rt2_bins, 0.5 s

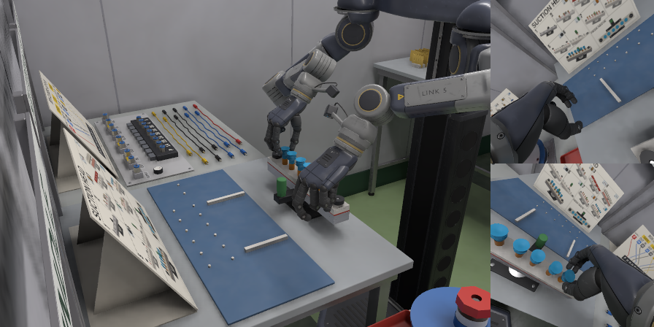R 382 -102 121, 0 -1 -100, 100 0 0, 26, tips 16 25 125, 24 66 126, 7 66 124, -10 43 56, -22 41 51. L 494 213 133, 0 -1 -100, -100 1 0, 38, tips 15 -20 124, 24 -73 125, 6 -73 125, -10 -40 66, -21 -39 59. Base. Camera 946 848 625, -38 -81 -45, -90 44 -3

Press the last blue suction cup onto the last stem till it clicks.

0 144 96 162 128 128 128 95 127 119 128 127 138 128 128 139 129 128 127 132 128 127 132 128 128 128 128 128 128 155 128 128 128 128 128 128 128 128 128 128 128 128 128 128 128 128 128 128
